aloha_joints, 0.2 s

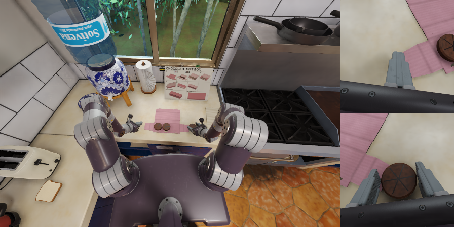R joints 21 32 83 69 137 52 -4, 429 -204 40, 69 30 -66, 41 -91 1, 65. L joints 25 59 33 93 124 51 -7, 470 220 41, 61 -43 -67, -58 -81 0, 0. Torso joints 901. Base. Camera 14 -4 864, 55 -2 -83, -4 -100 0
[0.438, 1.035, 0.576, 1.629, 2.159, 0.890, -0.114, 0.00, 0.368, 0.554, 1.450, 1.207, 2.399, 0.900, -0.074, 0.70, 0.901, 0.000, 0.000, 0.000]

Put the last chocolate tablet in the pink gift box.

[0.438, 1.034, 0.577, 1.630, 2.161, 0.890, -0.115, 0.00, 0.368, 0.555, 1.452, 1.207, 2.404, 0.904, -0.072, 0.59, 0.901, 0.000, 0.000, 0.000]
